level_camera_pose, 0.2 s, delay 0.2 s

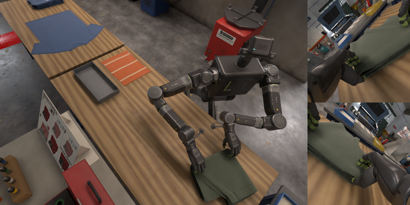R 319 1037 308, 12 97 -21, 49 -24 -84, 47, tips 15 16 125, 21 78 125, 4 78 125, -13 78 122, -27 80 109. L 522 1038 398, 7 97 -22, -30 24 92, 46, tips 15 -17 125, 21 -77 125, 4 -77 125, -13 -78 122, -27 -80 110. Base. Camera 1095, 5 81 59, 100 -6 0
R580759327512597479549476416047t500500500i500500500m500500500r500500500l500500500 L631759350507597478470524592046t500500500i500500500m500500500r500500500l500500500 B500500500

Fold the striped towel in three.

R578750329508599486550484415072t500487500i500513500m500513500r500513500l500513499 L630750353505599485469515594073t500513500i500486500m500487500r500487500l500487499
